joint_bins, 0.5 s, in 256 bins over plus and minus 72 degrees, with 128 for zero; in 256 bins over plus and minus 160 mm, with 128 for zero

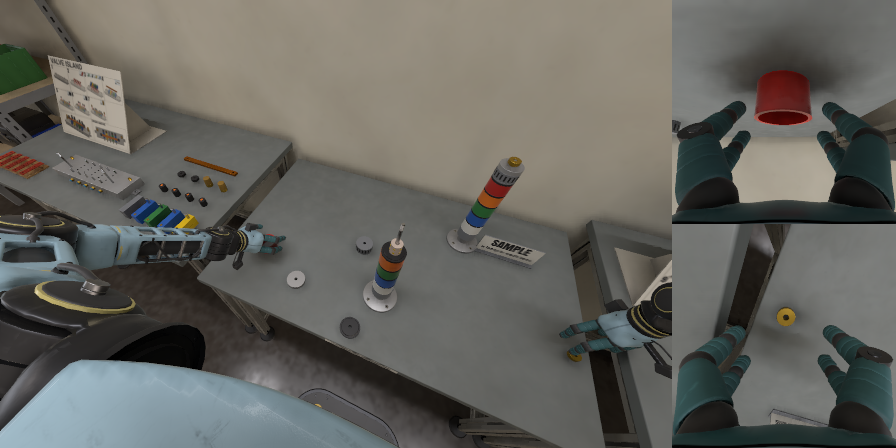R joints 80 51 -119 57 106 -55 -115, 514 -453 75, 1 0 -100, -46 89 -1, 80, tips 19 -48 131, 19 48 131, -19 48 131, -19 -48 131. L joints 24 75 -72 90 -11 -11 2, 477 432 42, 69 -7 -72, 9 100 0, 79, tips 18 48 131, 19 -47 131, -19 -47 131, -19 47 131. Torso joints 760. Base. Camera 123 31 714, 57 26 -78, 41 -91 0

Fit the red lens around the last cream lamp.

128 128 128 128 128 128 128 182 128 128 128 128 128 128 128 128 128 128 128 128 128 128 128 128 128 128 128 146 128 124 128 128 131 128 128 132 128 128 125 128 128 128 128 128
